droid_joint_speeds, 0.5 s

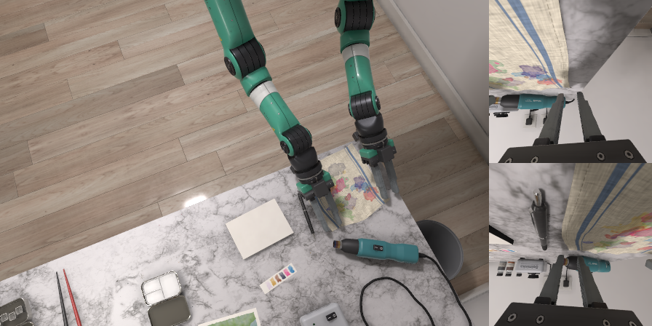R joints -10 31 52 -4 -27 8, 611 -101 30, 82 11 -55, -10 99 5, 26. L joints -18 30 54 -33 -35 44, 594 81 30, 83 5 -56, -10 99 -6, 25. Torso joints 299. Base. Camera 691 -378 989, -31 13 -94, 38 92 0

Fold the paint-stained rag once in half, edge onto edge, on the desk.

[-0.02, 0.07, -0.19, -0.04, 0.11, 0.06, 0.87, -0.01, 0.08, -0.21, -0.12, 0.09, 0.16, 0.87, 0.000, 0.000, 0.000, 0.000]
